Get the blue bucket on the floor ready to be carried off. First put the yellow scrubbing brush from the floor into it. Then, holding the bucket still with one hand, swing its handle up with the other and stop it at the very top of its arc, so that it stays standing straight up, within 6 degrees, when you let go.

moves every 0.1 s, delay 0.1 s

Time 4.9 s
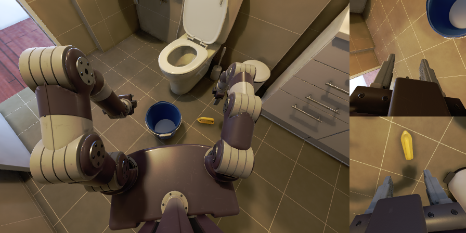C563 R575708384499600500514500599062e564599340 L441659350493574567507567426050e447549294

R500521500e500523501 L500522500e500522504
R500520500e500522500 L500520499e500521502
R500518500e499520500 L500519499e500520500
R500519499e500520500 L500519499e500520500
R500518499e499519500 L500518499e500519499
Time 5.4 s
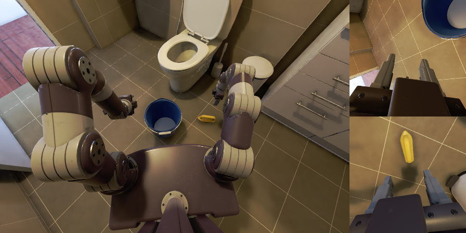C563 R574712390499600500515500599062e562602345 L440662356494574567507567426050e445552301

R500519499e499520500 L500519499e500520500
R500518500e499520500 L499519500e500520500
R500519500e499521500 L500520500e500521501
R500519500e499521500 L500519499e500520500
R499519499e499520501 L500519499e500520500
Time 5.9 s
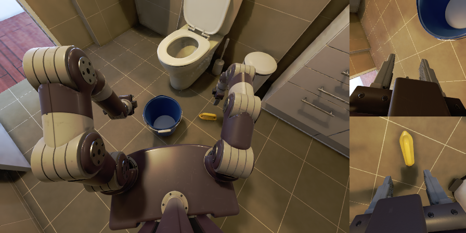C563 R576712387499600500514500599062e565603342 L443662352493574567507567426050e448552297

R499518500e499520501 L499518499e500519500
R500518500e500520500 L499519500e500520501
R500518500e500520500 L500519500e500520501
R500518499e500519500 L500518499e500519500
R500518499e500520500 L500518499e500519500
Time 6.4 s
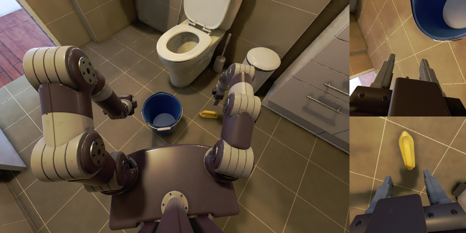C563 R574717391499600500514500599062e563607346 L441667356493574567508567426050e446557301

R500518500e500520500 L500518500e500519500
R500518500e500519500 L500518500e500519500
R500517499e500519500 L500517499e500518500
R500516500e500518500 L500517499e500518500
R500517500e499519501 L500518500e500519501
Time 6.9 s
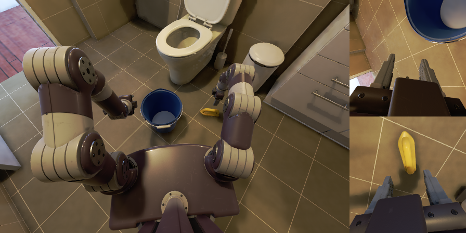C563 R575707391499600500514500599062e564598346 L442658356493574567508567426050e447547301

R500517499e499518500 L500517500e500518500
R500516500e499518500 L500516499e500517499
R500517500e499519500 L499517499e500518500
R500518500e499519501 L499518500e500519501
R500517500e500518501 L500518500e500518501
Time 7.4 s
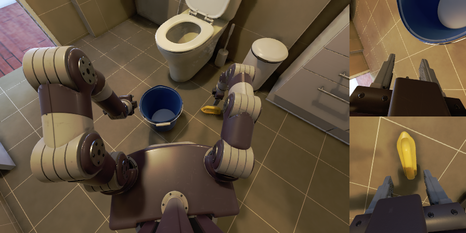C563 R573714387499600500514500599062e562605343 L439664352493574567508567426050e445554298

R500515500e499517500 L500516499e500517500
R500514499e499516499 L500515499e500516499
R500512500e499514500 L500512500e500514496
R500508500e499510500 L500508500e501510495
hold
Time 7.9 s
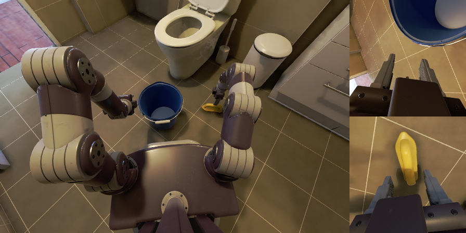C563 R574710390499600500513500599062e563600345 L440660355493574567508567426050e446550298

Re499502500 Le500501500
hold
hold
hold
R499504499
R499508499
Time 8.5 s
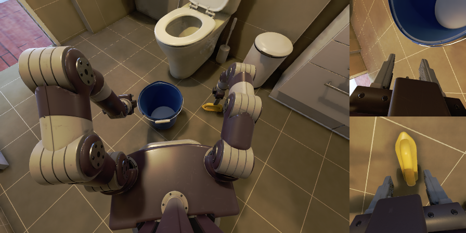C563 R575706389499600500514500599062e564596345 L441655355493574567507567426050e447546299

R499513500
R500516500
R499522500500500499500
R498525500
R498527500
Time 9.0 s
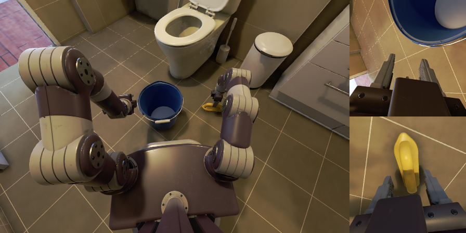C563 R574716389500600499514501599062e563606345 L441655355493574567507567426050e447546299

R500525500
R500523499
R500519500
R500514501
R501509501
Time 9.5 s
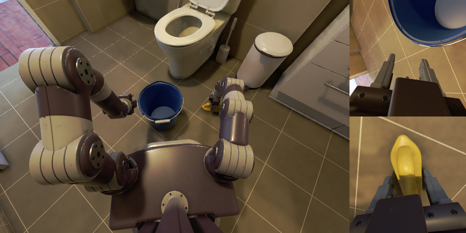C563 R574728389500600499514501599062e563618345 L441655355493574567507567426050e447546299

R501504500
hold
hold
R500498501501500499460
R500499500501500499460
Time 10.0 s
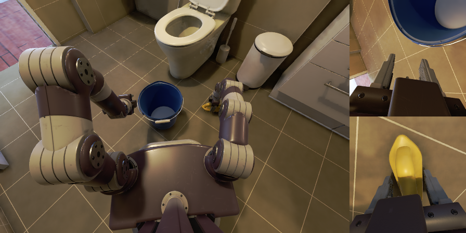C563 R574729389500600500514500599045e563619345 L441655355493574567507567426050e447546299

R500499500500499500460
R500499499500499500490
R500500500500500500490
R500499500500500500490
hold
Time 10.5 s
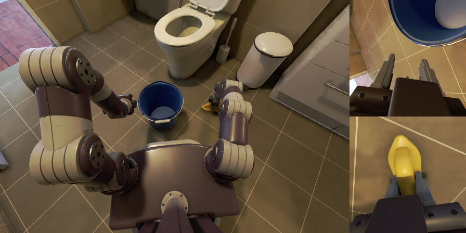C563 R574729389501600500514500599030e563619345 L441655355493574567507567426050e447546299

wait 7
R499493499
R499486499500501500500
R499477500
R499471499500501500500
R498462499500502500500
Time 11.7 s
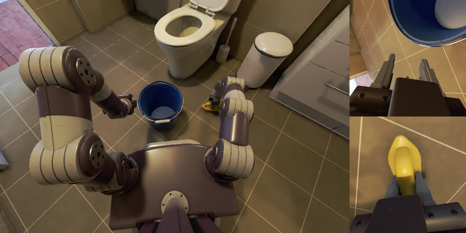C563 R574723389501600501515499599030e563610345 L441655355493574567507567426050e447546299

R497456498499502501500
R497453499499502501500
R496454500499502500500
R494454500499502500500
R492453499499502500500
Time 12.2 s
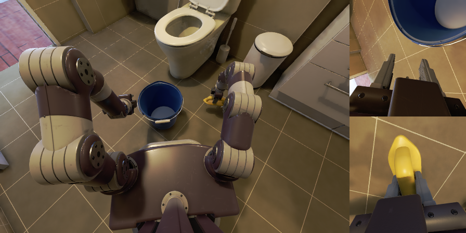C563 R572700389501600500518499598030e561588343 L441655355493574567507567426050e447546299

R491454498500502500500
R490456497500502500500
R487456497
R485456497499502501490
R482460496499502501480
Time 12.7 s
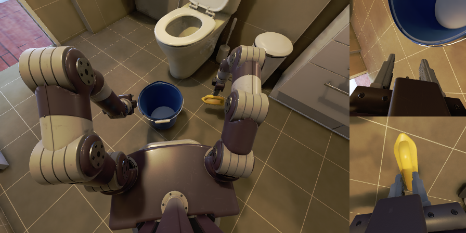C563 R567677387501600501521499598019e557570337 L441655355493574567507567426050e447546299

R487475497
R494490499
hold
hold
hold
